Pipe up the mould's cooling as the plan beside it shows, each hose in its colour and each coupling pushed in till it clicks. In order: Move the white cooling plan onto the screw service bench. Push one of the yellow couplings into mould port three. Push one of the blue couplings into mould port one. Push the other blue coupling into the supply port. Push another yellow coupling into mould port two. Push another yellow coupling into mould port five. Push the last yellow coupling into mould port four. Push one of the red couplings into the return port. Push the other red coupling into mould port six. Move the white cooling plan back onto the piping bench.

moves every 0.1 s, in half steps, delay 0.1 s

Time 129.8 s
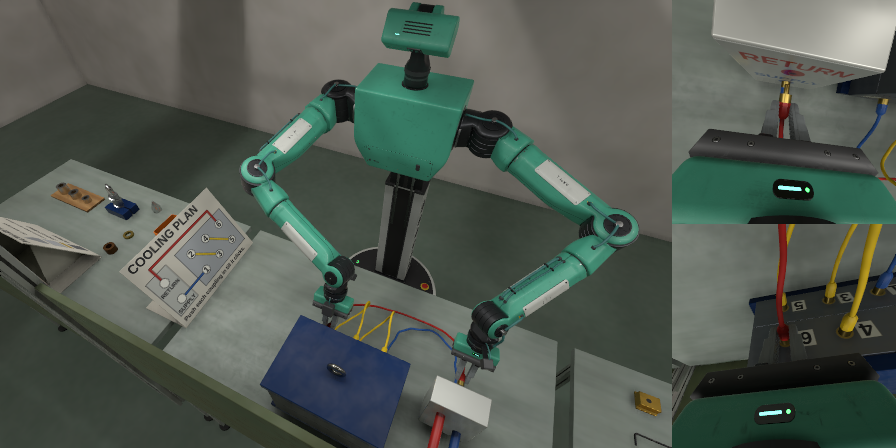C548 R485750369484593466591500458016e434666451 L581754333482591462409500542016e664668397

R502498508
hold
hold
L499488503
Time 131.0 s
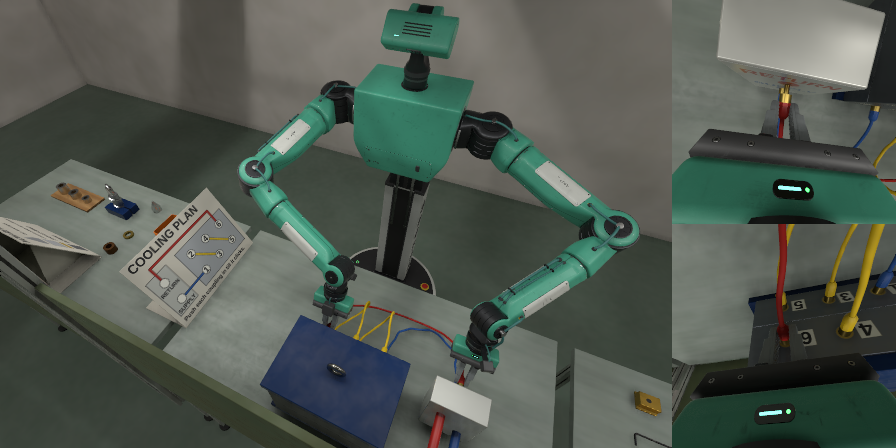C548 R485750369484592464591500458016e433666451 L579751330482590461409500541016e663668396

L495496494
hold
hold
hold
L496498491
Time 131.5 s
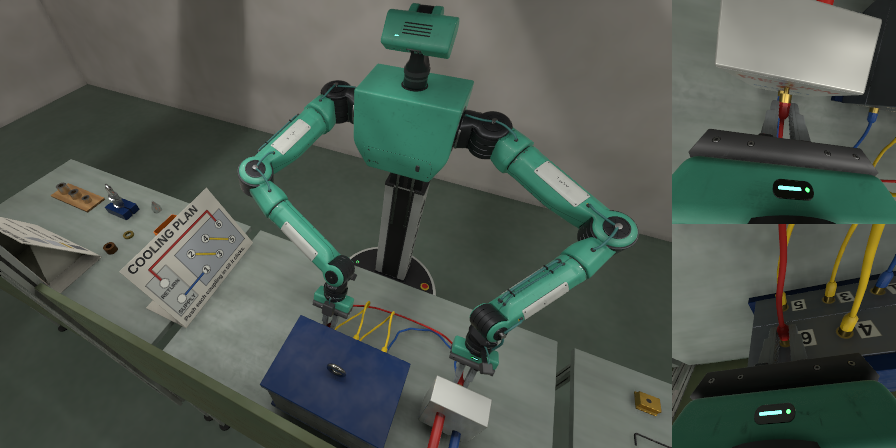C548 R485750369484592464591500458016e433666451 L579750329482591462409500541016e663668396

L493498484
L493496484
L492496482
L492498482496498500500
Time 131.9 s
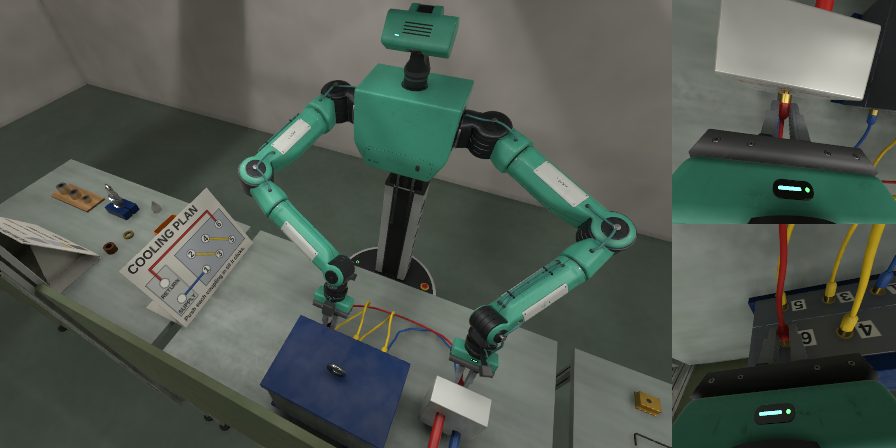C548 R485750369484592464591500458016e433666451 L578750327483591462409500541016e661668394

L493496485
hold
hold
L498496495
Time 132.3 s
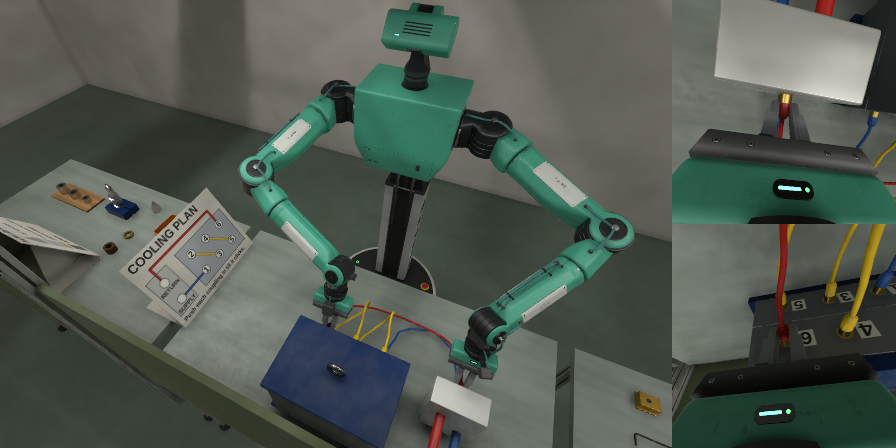C548 R485750369484592464591500458016e433666451 L578751327484591462409500541016e660668394

L502496504
L502496510
L503496512
L503496512
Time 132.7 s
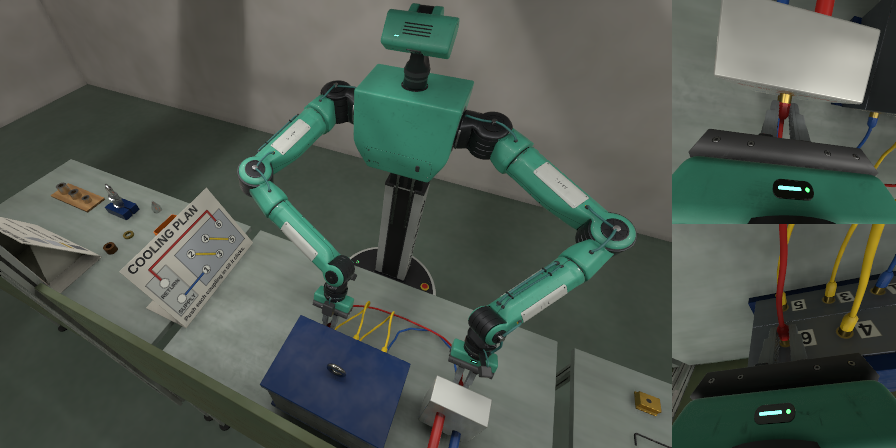C548 R485750369484592464591500458016e433666451 L578751327483590460408500540016e662668395

hold
hold
L501494506500500500500
hold
hold
